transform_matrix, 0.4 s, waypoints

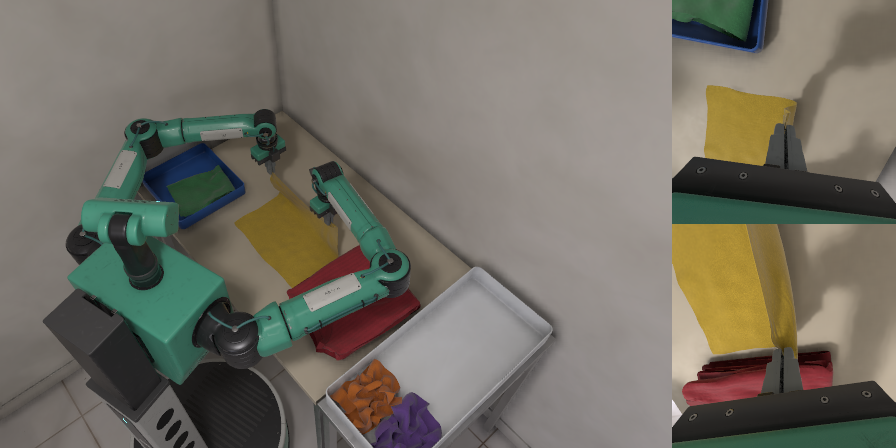R 610 -149 157, 0 0 -100, 95 -30 0, 2. L 690 140 157, 0 1 -100, 95 -30 0, 2. Base. Camera -299 -758 1543, 52 33 -79, 54 -84 0
right matrix: 0.303 0.953 0.003 0.610 0.953 -0.303 0.001 -0.149 0.002 0.002 -1.000 0.157; gripper: 0.002
left matrix: 0.302 0.953 -0.001 0.690 0.953 -0.302 0.008 0.140 0.007 -0.004 -1.000 0.157; gripper: 0.002
base: 0.000 0.000 0.000

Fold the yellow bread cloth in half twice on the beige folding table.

right matrix: 0.274 0.961 -0.018 0.561 0.960 -0.275 -0.058 -0.140 -0.061 -0.002 -0.998 0.151; gripper: 0.004
left matrix: 0.281 0.960 -0.008 0.638 0.960 -0.281 0.005 0.149 0.002 -0.009 -1.000 0.151; gripper: 0.000
